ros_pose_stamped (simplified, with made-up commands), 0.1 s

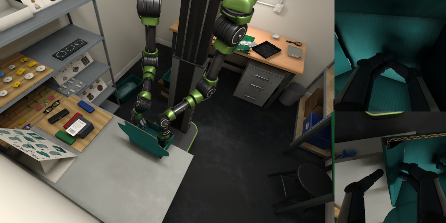R 414 -117 857, 16 18 -97, 1 98 18, 33, tips 0 -23 144, 12 28 146, -12 25 146. L 441 59 817, 16 -29 -94, 7 96 -28, 0, tips 0 -4 141, 12 -1 142, -12 0 145. Base. Camera 959 331 1979, -55 -24 -80, -48 88 6
right_pose: {position: {x: 0.4138, y: -0.1168, z: 0.8572}, orientation: {x: 0.014, y: 0.993, z: 0.090, w: 0.080}}
right_gripper: {position: 0.0328}
right_thumb: {thumb_x: 0.0000, thumb_y: -0.0234, thumb_z: 0.1442}
right_index: {index_x: 0.0115, index_y: 0.0277, index_z: 0.1460}
right_middle: {middle_x: -0.0115, middle_y: 0.0252, middle_z: 0.1461}
left_pose: {position: {x: 0.4410, y: 0.0592, z: 0.8171}, orientation: {x: 0.025, y: 0.985, z: -0.146, w: 0.084}}
left_gripper: {position: 0.0000}
left_thumb: {thumb_x: 0.0000, thumb_y: -0.0037, thumb_z: 0.1406}
left_index: {index_x: 0.0115, index_y: -0.0007, index_z: 0.1420}
left_middle: {middle_x: -0.0115, middle_y: -0.0003, middle_z: 0.1449}
base: {forward: 0.0000, left: 0.0000, turn_left: 0.000}

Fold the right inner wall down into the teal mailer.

right_pose: {position: {x: 0.4135, y: -0.1160, z: 0.8240}, orientation: {x: 0.020, y: 0.996, z: 0.025, w: 0.085}}
right_gripper: {position: 0.0405}
right_thumb: {thumb_x: 0.0000, thumb_y: -0.0296, thumb_z: 0.1457}
right_index: {index_x: 0.0115, index_y: 0.0280, index_z: 0.1469}
right_middle: {middle_x: -0.0115, middle_y: 0.0287, middle_z: 0.1468}
left_pose: {position: {x: 0.4381, y: 0.0619, z: 0.8050}, orientation: {x: 0.026, y: 0.986, z: -0.142, w: 0.083}}
left_thumb: {thumb_x: 0.0000, thumb_y: -0.0182, thumb_z: 0.1311}
left_index: {index_x: 0.0115, index_y: 0.0145, index_z: 0.1361}
left_middle: {middle_x: -0.0115, middle_y: 0.0155, middle_z: 0.1361}
base: {forward: 0.0001, left: 0.0000, turn_left: 0.000}
